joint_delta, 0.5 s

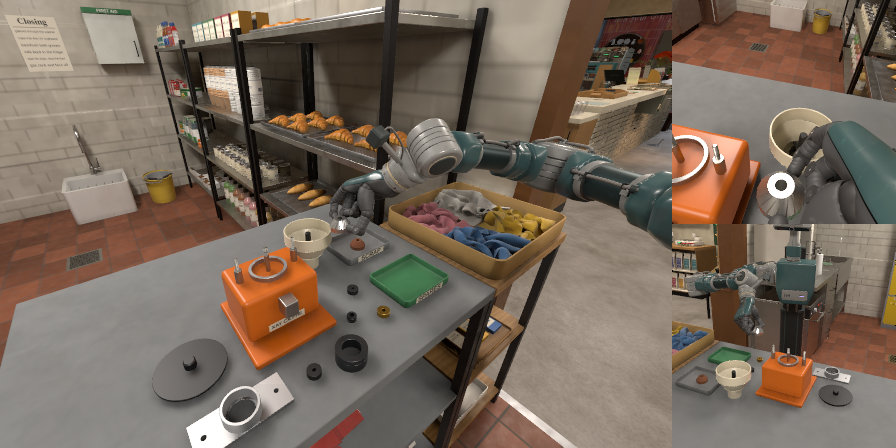R joints 81 52 -71 117 55 -73 97, 573 -81 177, 16 48 -86, 94 -35 -2, 20, tips 16 23 107, 17 72 108, 6 45 62, -10 43 56, -22 41 51. Torso joints 647. Base. Camera 262 326 467, 55 -69 -48, -79 -62 -1

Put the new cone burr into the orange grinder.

R537385510315652591228485t501515495i502486495m500500500r500500500l500500500 B500500500
